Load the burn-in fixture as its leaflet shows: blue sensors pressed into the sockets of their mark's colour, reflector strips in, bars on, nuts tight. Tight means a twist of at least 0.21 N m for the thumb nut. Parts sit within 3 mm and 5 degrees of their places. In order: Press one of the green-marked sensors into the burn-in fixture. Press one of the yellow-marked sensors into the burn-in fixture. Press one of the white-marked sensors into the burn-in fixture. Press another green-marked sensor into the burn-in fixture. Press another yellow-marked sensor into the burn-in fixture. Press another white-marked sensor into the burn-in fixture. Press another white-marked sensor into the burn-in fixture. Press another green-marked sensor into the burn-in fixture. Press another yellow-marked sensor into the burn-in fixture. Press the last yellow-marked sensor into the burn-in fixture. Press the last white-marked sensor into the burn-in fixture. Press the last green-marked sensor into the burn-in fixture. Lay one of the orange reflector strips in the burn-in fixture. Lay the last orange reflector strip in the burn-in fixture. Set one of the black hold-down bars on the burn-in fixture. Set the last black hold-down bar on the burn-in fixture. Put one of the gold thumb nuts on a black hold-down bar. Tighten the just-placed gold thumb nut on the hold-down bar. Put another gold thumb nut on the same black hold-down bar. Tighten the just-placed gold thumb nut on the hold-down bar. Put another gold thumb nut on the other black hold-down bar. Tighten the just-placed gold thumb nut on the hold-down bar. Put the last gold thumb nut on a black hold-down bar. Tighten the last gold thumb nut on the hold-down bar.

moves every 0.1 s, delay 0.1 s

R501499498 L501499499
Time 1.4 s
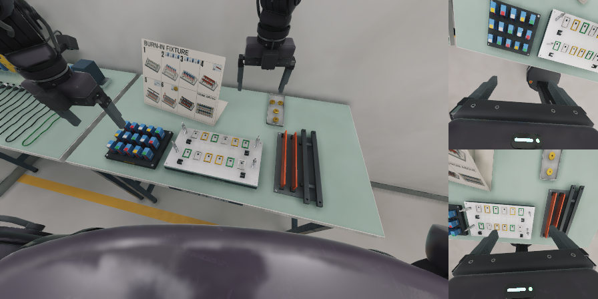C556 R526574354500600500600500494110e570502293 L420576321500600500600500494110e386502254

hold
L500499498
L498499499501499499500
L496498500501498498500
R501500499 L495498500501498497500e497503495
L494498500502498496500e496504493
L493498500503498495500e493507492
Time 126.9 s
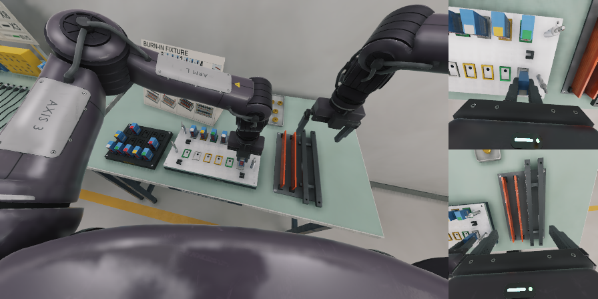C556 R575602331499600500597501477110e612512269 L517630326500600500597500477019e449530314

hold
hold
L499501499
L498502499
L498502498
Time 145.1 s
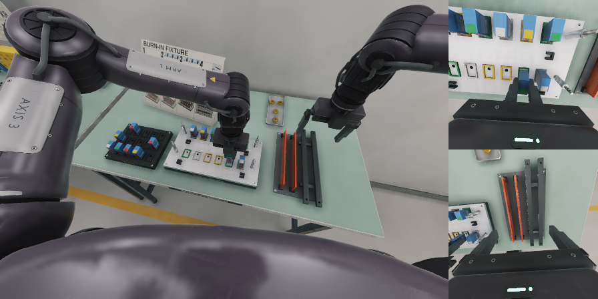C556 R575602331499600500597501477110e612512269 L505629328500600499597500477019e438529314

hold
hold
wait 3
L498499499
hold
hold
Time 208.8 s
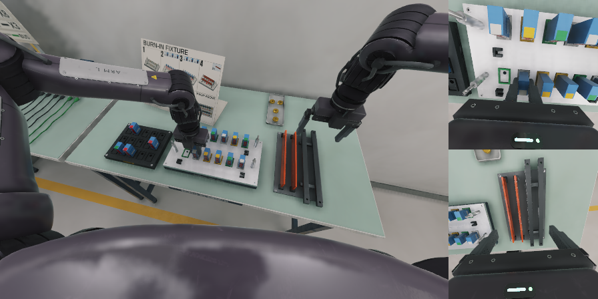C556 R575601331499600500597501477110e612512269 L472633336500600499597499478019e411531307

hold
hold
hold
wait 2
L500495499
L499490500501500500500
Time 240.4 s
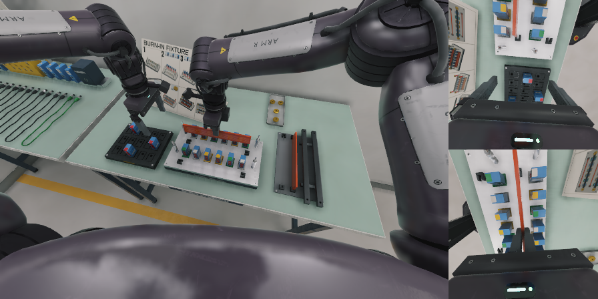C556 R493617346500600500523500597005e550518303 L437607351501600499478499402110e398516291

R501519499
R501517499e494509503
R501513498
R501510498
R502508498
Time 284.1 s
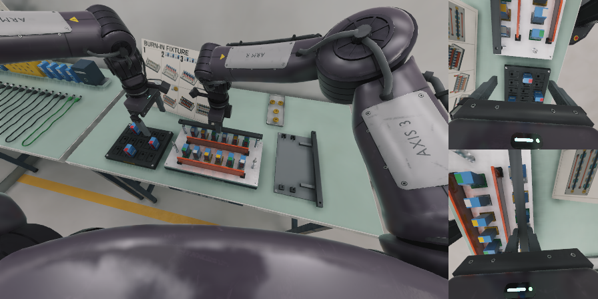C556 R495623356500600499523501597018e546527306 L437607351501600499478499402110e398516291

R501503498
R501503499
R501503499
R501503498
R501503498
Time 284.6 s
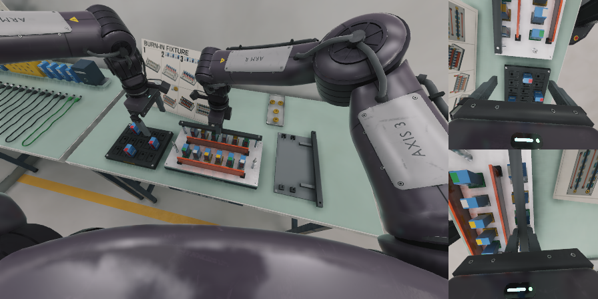C556 R495626357500600499523501597018e546529306 L437607351501600499478499402110e398516291

R501502498
R501501499
R502501499
R502502498
hold
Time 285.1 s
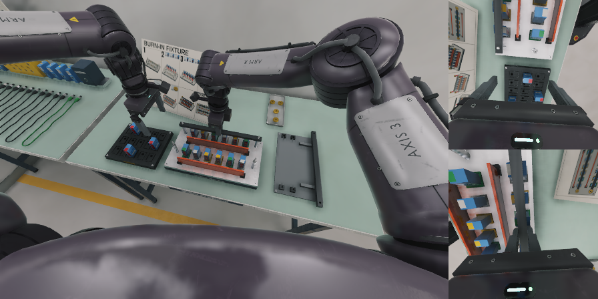C556 R495627357500600499523501597018e545530306 L437607351501600499478499402110e398516291

R501499499
hold
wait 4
R501499498500500500517
hold
hold
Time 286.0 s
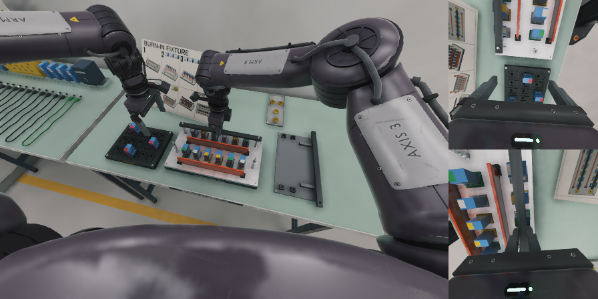C556 R495627357500600499523501597018e545530306 L437607351501600499478499402110e398516291

hold
hold
hold
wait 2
R502497499
R502494499
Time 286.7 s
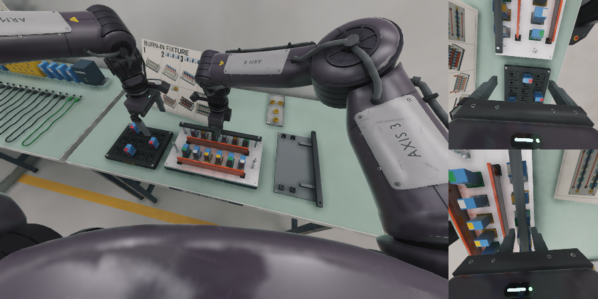C556 R495627356500600499523501597035e545530306 L437607351501600499478499402110e398516291

R501490498
R501487497
R503483497
R505480498
R510479497
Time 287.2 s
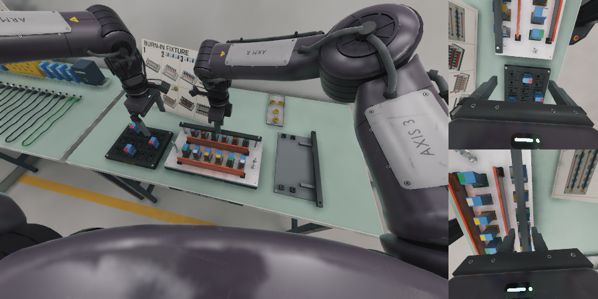C556 R496619356500600499523501597035e547525305 L437607351501600499478499402110e398516291

R516479495
R522485493
R527492491500501500500
R529497489500502500500
R528498489500504500500e526494496
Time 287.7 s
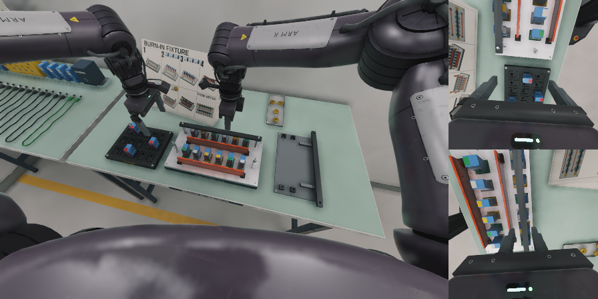C556 R506613353500600499524501597035e557520304 L437607351501600499478499402110e398516291

R528499490500506500500
R528499490500507500500
R528499491500509500500
R528499491500510500500
R528500490500512500500
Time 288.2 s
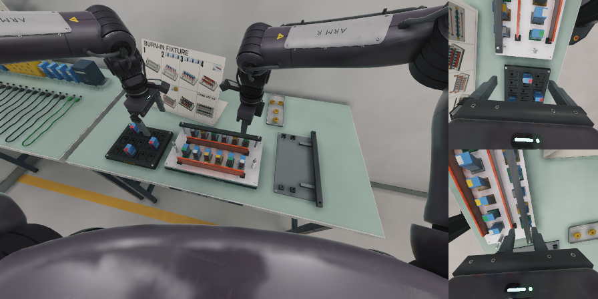C556 R521613349500600500537500593035e573518301 L437607351501600499478499402110e398516291

R528500490500513500500
R528499490500514500500e521500492
R527498490499515500500e520499491
R528499490500516500500
R528500491500516500500
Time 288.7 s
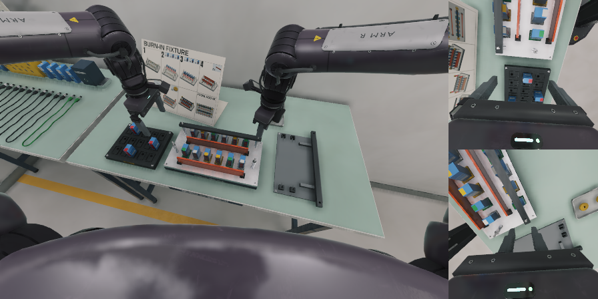C556 R536612344499600500560501580035e587518296 L437607351501600499478499402110e397516291

R528500491500516500500
R528500492500517500500
R528499492500518500500
R527499492500518500500
R527499491500518500500e515502488
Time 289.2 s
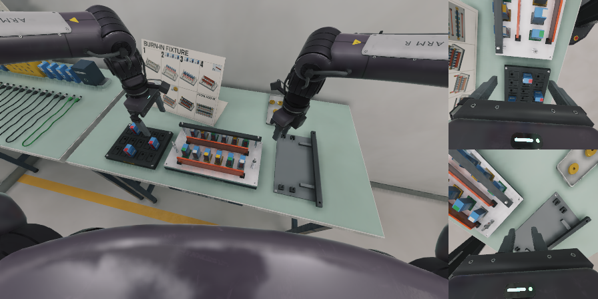C556 R551613340499600500583500556035e600521289 L437607351501600499478499402110e397516291

R527499490499518500500
R527499490500517500500
R528500491500517499500
R527500491500517499500
R526499491500516500500
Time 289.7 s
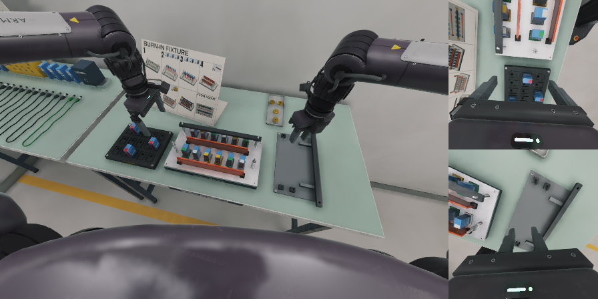C556 R566613336500600500597500525035e610523281 L437607351501600499478499402110e397516291

R527499490500515500500
R527500490500515500500e511503485
R527500490500514500500
R527501491500513500500
R526506492500511500500
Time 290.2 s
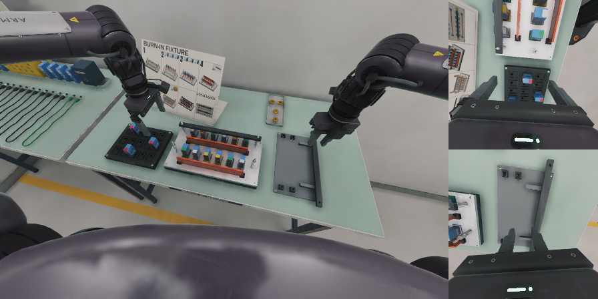C556 R581613331499600500600501496035e619526271 L437607351500600499478499402110e397516291

R525511492500510499500
R521516493500509499500
R515520495500507500500
R509524496500505500500
R504525498500503500500
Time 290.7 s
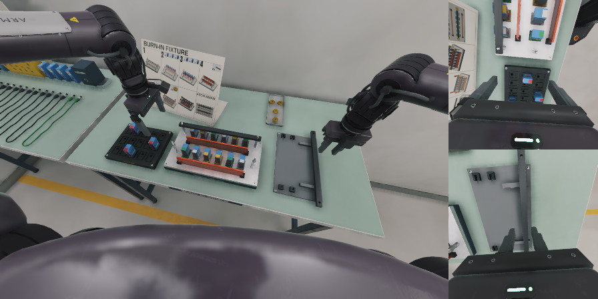C556 R592621328500600500598501479035e623531264 L437607351500600499478499402110e397516291

R501524498e498504507
R500521498
R499517498
R499515498
R500512499e499509505
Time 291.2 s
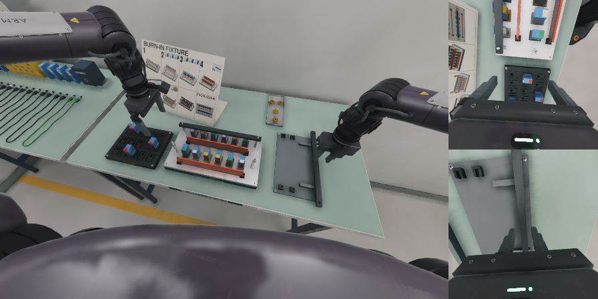C556 R593634327500600500597500478035e623535266 L437607351500600499478499402110e397516291

R501509499e500510503
R500506499
R499503499
R499501499
hold
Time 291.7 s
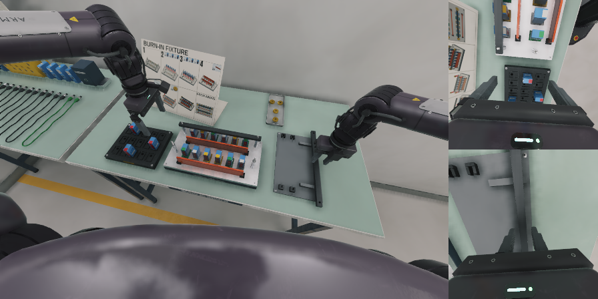C556 R593638327500600500597500478035e623538267 L437607351500600499478499402110e397516291

hold
hold
hold
R499499499
R498499500
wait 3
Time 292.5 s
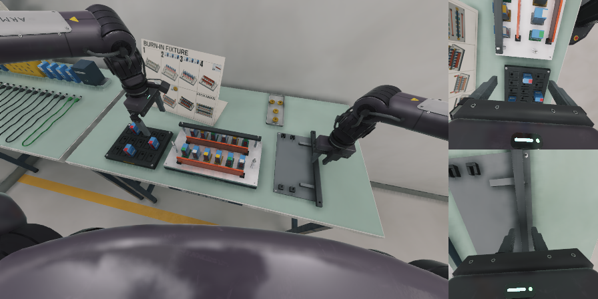C556 R593638328500600500597500478035e623538267 L437607351500600499478499402110e397516291

R500502499
R500504499
R499508499500501500500
R499510499
R499510499e499508504
R499508499e499509504
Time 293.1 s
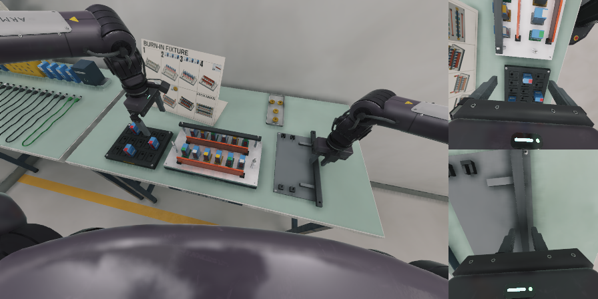C556 R593641328500600500597500477035e623539268 L437607351500600499478499402110e397516291

R500505499
R500502499
hold
hold
R500499499501500499466
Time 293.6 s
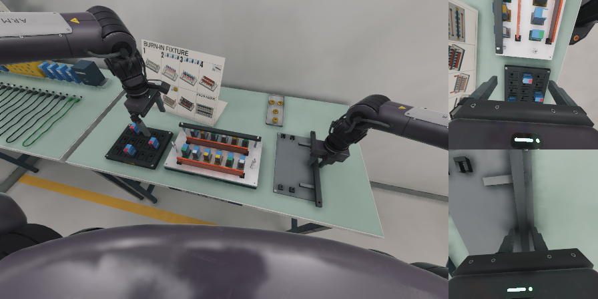C556 R593645328499600500597500477035e623542269 L437607351500600499478499402110e397516291

hold
R500499499500500500500
hold
hold
hold
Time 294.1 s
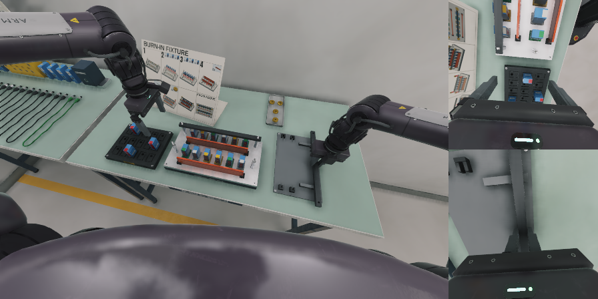C556 R593645328500600500597500477018e623542269 L437607351500600499478499402110e397516291

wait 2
R499497499
R499494499
R499490499
R500487498
R500483498
R499479500
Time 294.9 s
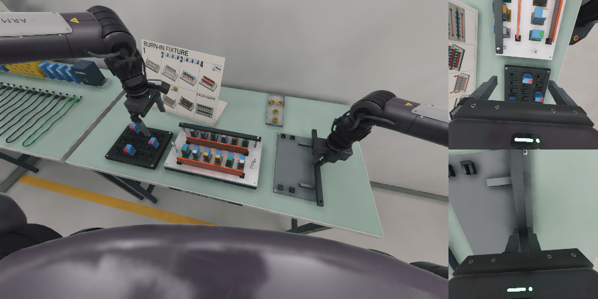C556 R593640327500600500597500477018e623541267 L437607351500600499478499402110e397516291

R499475500
R500473499
R500472499
R500472499
R499473499e498490500
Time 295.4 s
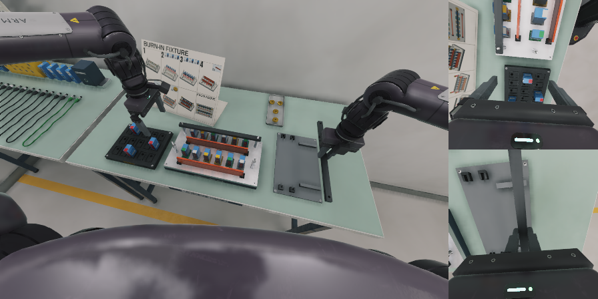C556 R593627328500600500597500477018e624538264 L437607351500600499478499402110e397516291

R497473499e497486501
R492475500e495484504
R485478500e493482508
R479484500500498500500e491483511
R475489500500496500500e490486513
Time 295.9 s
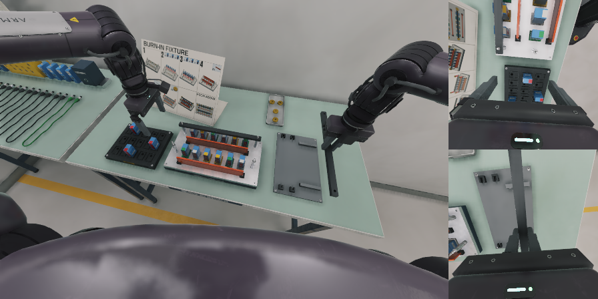C556 R587613328500600501598500478018e622529265 L437607351500600499478499402110e397516291

R474495499500494500500
R472497500500492500500
R473498500500491500500
R473498500500490500500
R473499499500488500500
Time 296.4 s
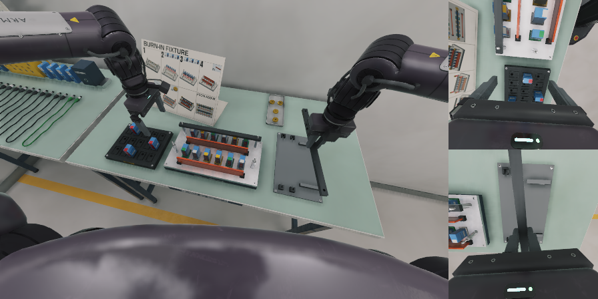C556 R574612329500600500600500491018e618526271 L437607351500600499478499402110e397516291

R473500499500487501500e486493516
R473499500500486501500
R474499500500485500500
R474499500500485500500
R473499500501484500500
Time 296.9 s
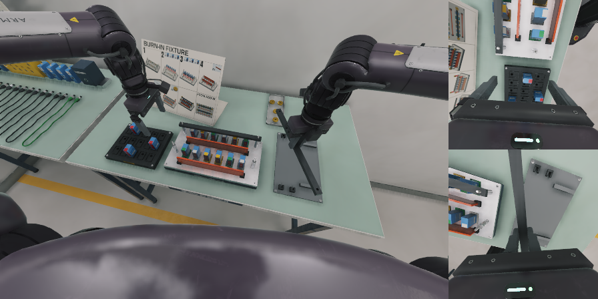C556 R559612329500600500598500518018e611523279 L437607351500600499478499402110e397516291

R474499500500483500500
R474499500500483500500
R474499500500483501500e481494514
R474499499500482501500
R474498500501482500500
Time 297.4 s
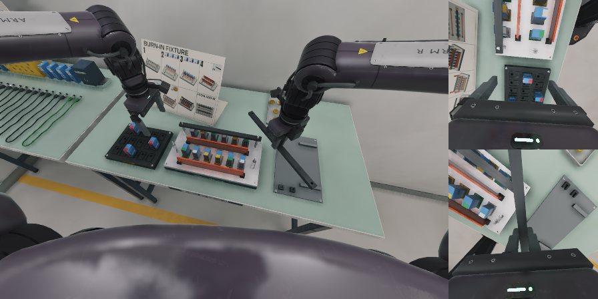C556 R543612330500600500585501552018e600519288 L437607351500600499478499402110e397516291

R473498500501482500500
R473499500500482500500
R473500499500483500500
R473500499500484500500
R474498500500484500500e475495511
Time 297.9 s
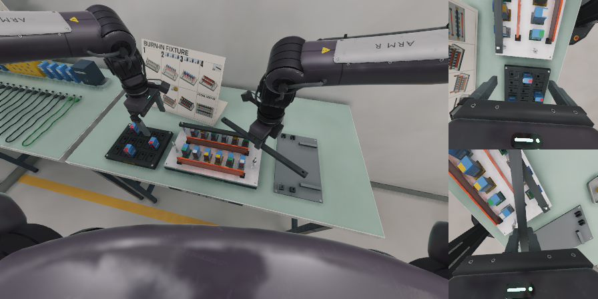C556 R528612330500600500563500578018e589518296 L437607351500600499478499402110e397516291

R474498500500484501500e475495509
R474499501500485501500
R474499500500487500500
R474498500501488500500
R475499500501489501500
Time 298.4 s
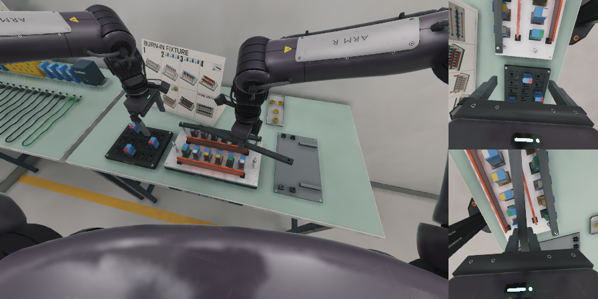C556 R514612331500600500541500591018e578516299 L437607351501600499478499402110e397516291

R476499500500490501500
R475499500500491500500
R475500500500493500500
R475500500500495500500e473500503
R475499500501497500500
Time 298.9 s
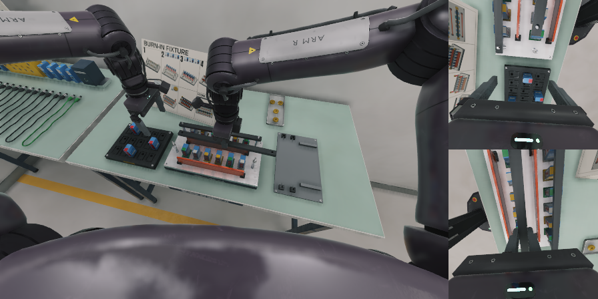C556 R500613331500600499525501597018e565517302 L437607351501600499478499402110e398516291

R479502499
R483506498
R489509499500500501500
R494510500
R497510499
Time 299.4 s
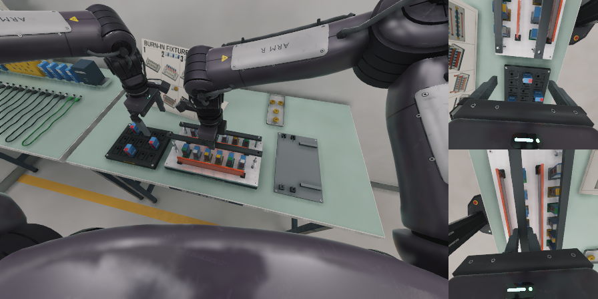C556 R490616332500600500523500597018e555519304 L437607351501600499478499402110e398516291

R499507498
R501504498
R501502499
R501501499
hold
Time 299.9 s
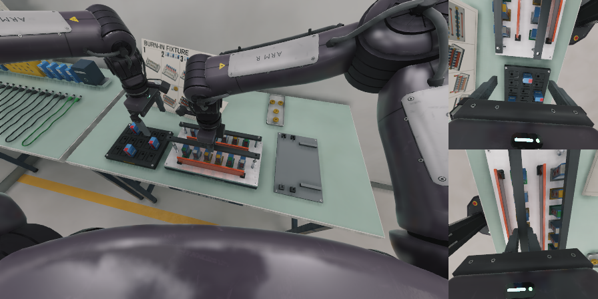C556 R489619332500600500523500597018e554521305 L437607351501600499478499402110e398516291

hold
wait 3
R503498498
hold
hold
R501499499
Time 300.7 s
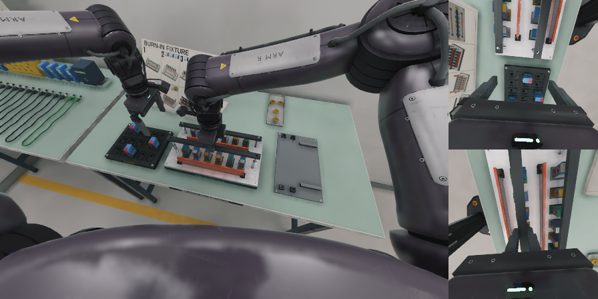C556 R489619332500600500523500597018e554521305 L437607351501600499478499402110e398516291

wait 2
R501500498500499500500
R501501498
R501501499
R501501499
R501501499
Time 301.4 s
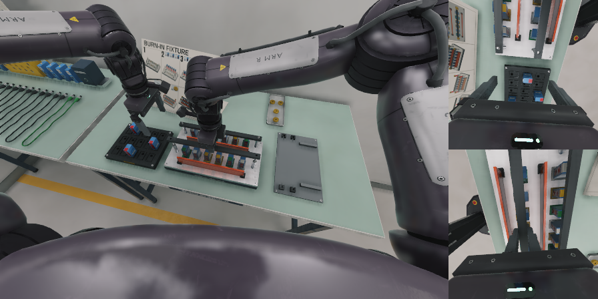C556 R489620332500600500522500597018e554522305 L437607351501600499478499402110e398516291

hold
hold
R501499498
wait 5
R502500499
hold
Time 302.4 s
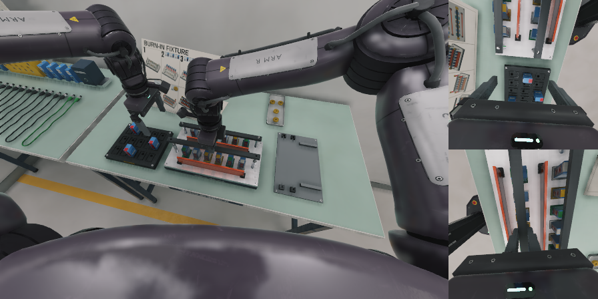C556 R489621332500600500523500597018e554522305 L437607351501600499478499402110e398516291

R501501498
hold
R501501498
R501502499
R501502499
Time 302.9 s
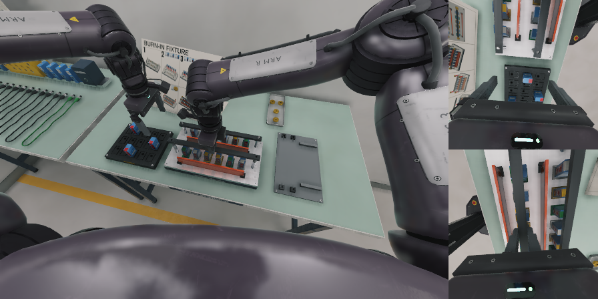C556 R490622331500600500523500597018e554523305 L437607351501600499478499402110e398516291

R501502499
R501503499
R501503499
R501503499
R501503499
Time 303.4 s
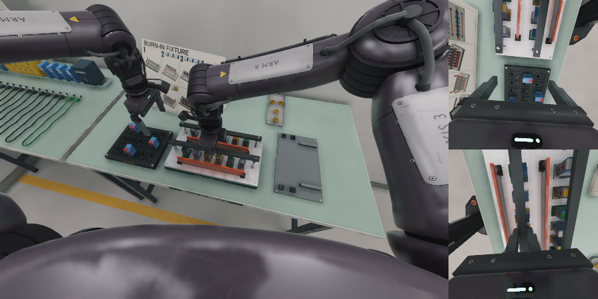C556 R490625332500600500522500597018e553524306 L437607351501600499478499402110e398516291

R501503499
R501502499
R501502499
hold
R501501498
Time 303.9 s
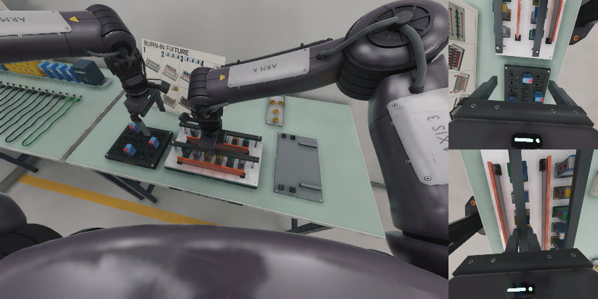C556 R489627332500600500523500597018e553526306 L437607351501600499478499402110e398516291

R501501498
R502502499
R502501499
R501500499
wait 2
R501500498500500500522
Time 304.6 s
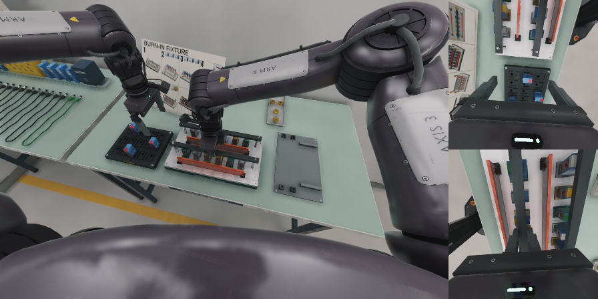C556 R490628332500600500522500597018e553526306 L437607351501600499478499402110e398516291

hold
hold
hold
hold
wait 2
R501498499e495497499
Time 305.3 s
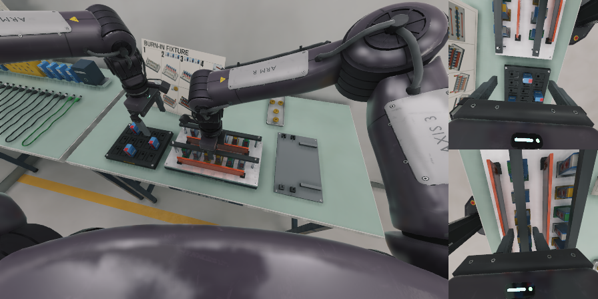C556 R490628331500600500522500597040e553526306 L437607351501600499478499402110e398516291

R501494499e496493499 L501495499e502496503
R500487499e497489500 L501487498e502489503
R500481499e498484500 L501480498e502482502
R501475498e498480500 L501475498e503479502
R501474498e499478500 L501473499e503478502
